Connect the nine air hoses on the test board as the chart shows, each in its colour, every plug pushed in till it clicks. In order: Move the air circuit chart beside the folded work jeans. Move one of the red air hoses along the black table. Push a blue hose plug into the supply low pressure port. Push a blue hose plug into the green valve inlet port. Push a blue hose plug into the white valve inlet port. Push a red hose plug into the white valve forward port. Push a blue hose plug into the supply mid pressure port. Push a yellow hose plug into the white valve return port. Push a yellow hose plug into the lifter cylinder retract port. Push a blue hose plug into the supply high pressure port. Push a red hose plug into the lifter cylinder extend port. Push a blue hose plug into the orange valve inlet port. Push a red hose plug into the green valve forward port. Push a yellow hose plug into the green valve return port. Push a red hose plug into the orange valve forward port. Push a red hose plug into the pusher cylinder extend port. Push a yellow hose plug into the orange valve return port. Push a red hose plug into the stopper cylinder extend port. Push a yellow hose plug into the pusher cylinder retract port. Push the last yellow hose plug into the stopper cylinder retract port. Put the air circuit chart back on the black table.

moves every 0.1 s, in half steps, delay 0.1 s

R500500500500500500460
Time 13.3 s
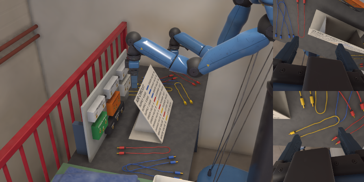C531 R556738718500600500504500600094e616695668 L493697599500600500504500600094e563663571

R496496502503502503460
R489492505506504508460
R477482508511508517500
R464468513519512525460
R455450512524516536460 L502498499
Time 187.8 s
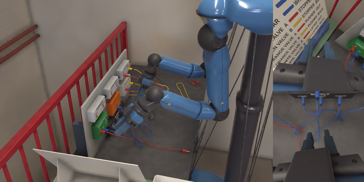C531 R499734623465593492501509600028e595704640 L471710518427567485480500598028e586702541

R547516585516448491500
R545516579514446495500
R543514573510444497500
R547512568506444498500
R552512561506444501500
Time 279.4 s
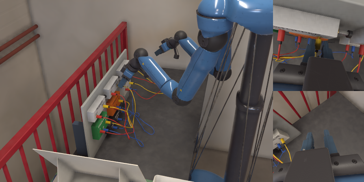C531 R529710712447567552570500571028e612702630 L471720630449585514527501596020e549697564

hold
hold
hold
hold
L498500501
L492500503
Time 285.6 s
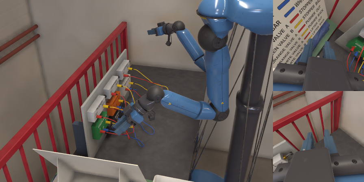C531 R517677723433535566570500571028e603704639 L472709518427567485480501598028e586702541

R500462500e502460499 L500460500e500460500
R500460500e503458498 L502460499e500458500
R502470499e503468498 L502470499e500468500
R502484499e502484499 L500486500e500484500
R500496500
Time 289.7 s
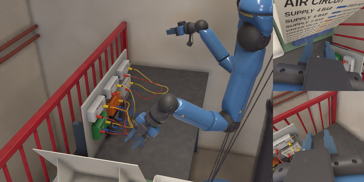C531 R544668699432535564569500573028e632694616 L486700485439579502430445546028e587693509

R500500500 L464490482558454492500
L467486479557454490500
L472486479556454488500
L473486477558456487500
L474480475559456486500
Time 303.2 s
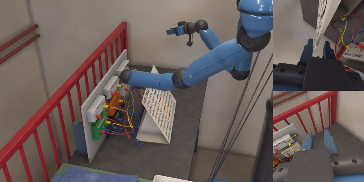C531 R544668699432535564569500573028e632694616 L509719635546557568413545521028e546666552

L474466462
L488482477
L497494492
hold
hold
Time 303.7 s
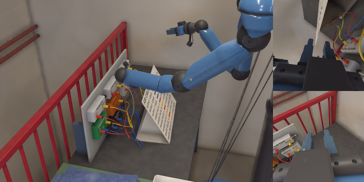C531 R544668699432535565569500573028e632694616 L504714628546557568413545521028e545668548

L501488494
L501476484
L499462471504500505500
L493454460506502515500
L472458449510504537500
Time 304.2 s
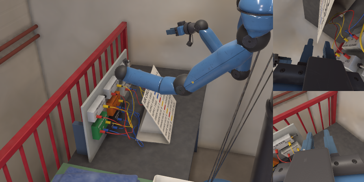C531 R544668699432535564569500573028e632694616 L504707624544558569412542522028e547671545

L452466441511506556540
L437472437510506567540
L429476438508508571540
L430476435502510570540
L433472433498508568540
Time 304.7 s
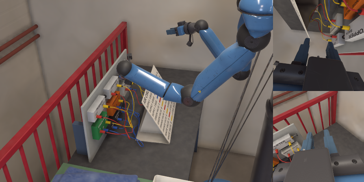C531 R544668699432535564569500573028e632694616 L489699607511569572406485529050e553678535

L436466430494508569536
L439462428491508569500
L444458424485508568500
L449456421481508566500
L454452420477508564500
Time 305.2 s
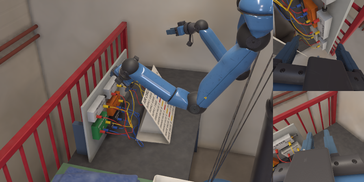C531 R544668699432535564569500573028e632694616 L472688586470570565436435541094e558683528

L456448420473506562500
L461444417471504561500
L464440414467502559500
L477434415462500556500
L489432414460500554500
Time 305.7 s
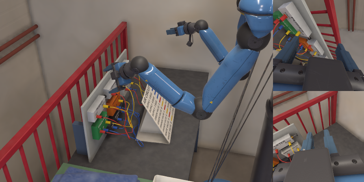C531 R544668699432535564569500573028e632694616 L462673563435559549481426564094e563686522

L496432414458498551500
L500432413456496548500
L507430408453494544500
L513430406452492543500
L520432413452490540500
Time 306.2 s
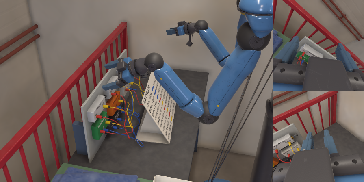C531 R544668699432535564569500573028e632694616 L463654538411539525507458590094e569689518

L527438423455488533500
L525444437462488526500
L520454450468490521500
L516468464478492514500
L511480474486494508500
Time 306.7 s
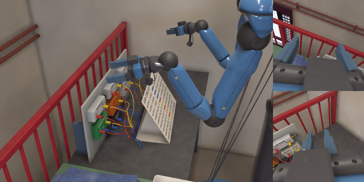C531 R545668699432535565569500573028e632694616 L469639520402520505504495600094e574691515

L505490486494498505500
hold
hold
hold
hold
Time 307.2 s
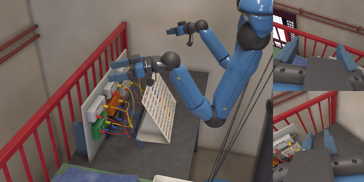C531 R544668699432535565569500573028e632694616 L470637518402518503503500600094e575691515

hold
hold
hold
hold
hold
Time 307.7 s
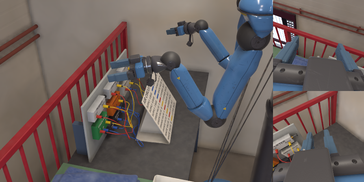C531 R544668699432535565569500573028e632694616 L470637518402518503503500600094e575691515

done
